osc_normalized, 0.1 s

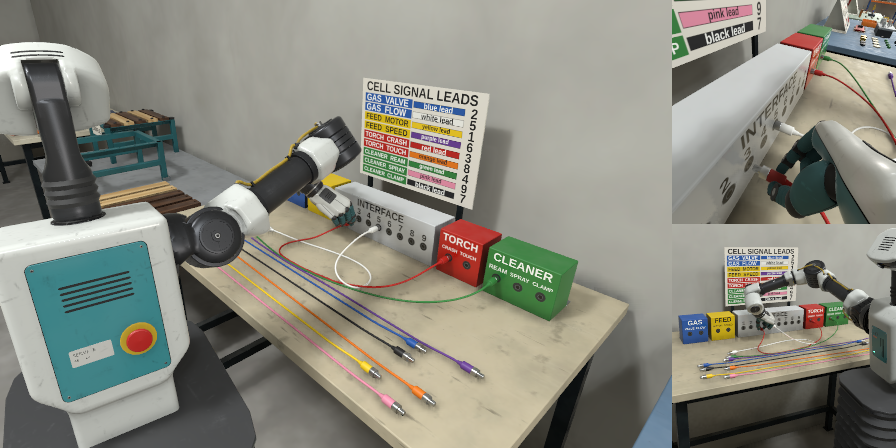R 340 -671 56, 13 -48 -87, -96 -27 0, 3, tips 17 33 124, 16 58 125, 6 45 62, -10 43 56, -22 42 51. Base. Camera -625 -2 587, 76 -50 -42, -54 -84 1

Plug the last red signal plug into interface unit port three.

[0.002, -0.012, 0.006, 0.000, 0.000, 0.000, 1.00, 0.000, 0.000, 0.000, 0.000, 0.000, 0.000, 0.000, 0.000, 0.000, 0.000, 0.000, 0.000, 0.000, 0.000, 0.000, 0.000, 0.000, 0.000]
